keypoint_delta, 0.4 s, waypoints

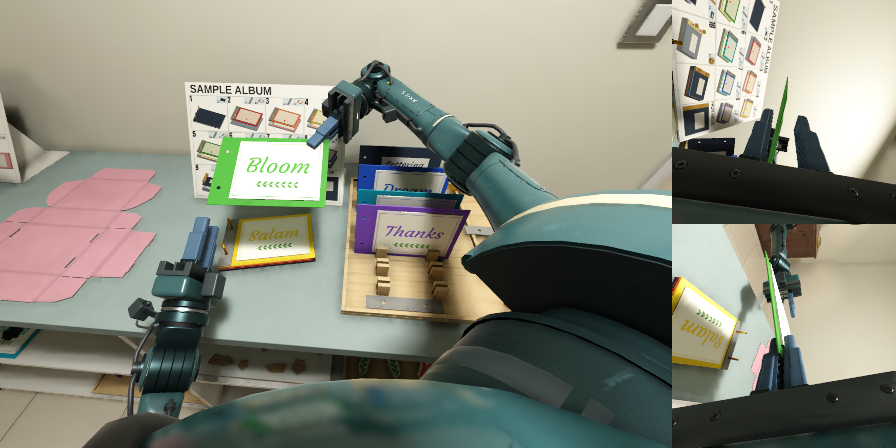R -41 251 480, -61 32 -73, -2 -92 -39, 3. L -218 324 323, 4 -36 93, -2 -93 -36, 26. Base. Head -36 44. Camera 486, 0 70 72, 100 0 0

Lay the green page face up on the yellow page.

R498502502500494498500502502 L500499500502498500502498500 B500500500
